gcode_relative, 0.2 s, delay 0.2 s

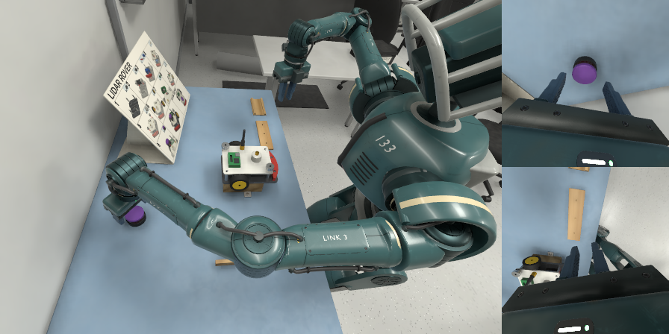R 323 -288 201, 0 0 -100, -81 -59 0, 24. L 681 175 64, 24 -10 -97, 37 93 0, 70. Base. Camera 382 477 675, 1 -66 -75, -98 -15 12

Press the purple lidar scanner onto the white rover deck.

T2 G91 G1 X0.7 Y-1.4 Z-18.0
